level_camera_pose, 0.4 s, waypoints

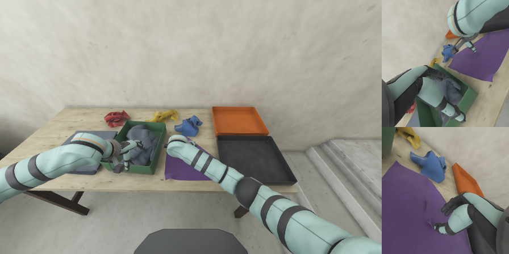R -6 574 386, 0 100 0, 56 0 83, 28, tips 13 19 105, 18 60 105, 4 60 105. L -221 446 279, 0 100 0, -34 0 -94, 81, tips 12 11 103, 18 -89 104, 3 -89 105. Base. Head 0 40. Camera 1428, 0 70 71, 100 0 0
R498643347500600500556500583028t500500500i500500500m500500500 L445611320500600500466500406081t500500500i500500500m500500500 B500500500 E500500

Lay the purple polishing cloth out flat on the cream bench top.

R496649347500600500559500581028i500499500 Lm500501500
